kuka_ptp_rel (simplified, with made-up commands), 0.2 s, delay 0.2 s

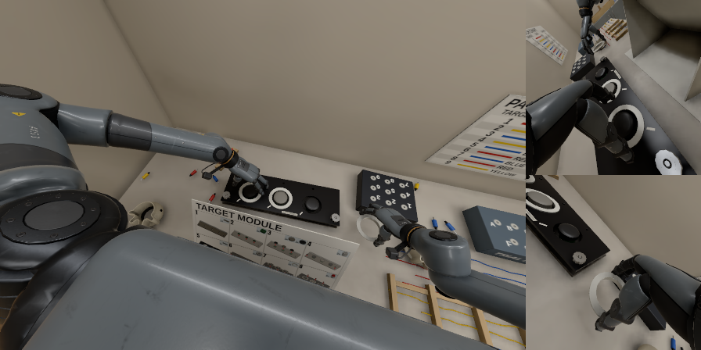R joints 31 99 -89 128 -19 -21 99, 391 -281 85, 1 1 -100, 94 34 1, 88, tips 16 -5 124, 28 99 125, 6 99 124, -13 42 57. L joints 59 80 -90 123 103 -29 -50, 415 168 86, 0 -1 -100, -6 100 -1, 96, tips 17 13 122, 29 -102 125, 6 -107 125, -13 -40 66. Torso joints 744. Base. Head 17 57. Camera 116 21 685, 52 16 -84, 29 -96 0

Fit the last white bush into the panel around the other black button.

R: PTP_REL {A1 4.99, A2 -3.95, A3 -2.47, A4 -0.46, A5 6.42, A6 0.10, A7 -8.15}
R: GRIP(72.8)
R: SET_thumb({thumb_x 1.0, thumb_y 0.0, thumb_z 0.3})
L: PTP_REL {A1 0.03, A2 0.06, A3 -0.05, A4 0.14, A5 -0.17, A6 0.06, A7 0.17}
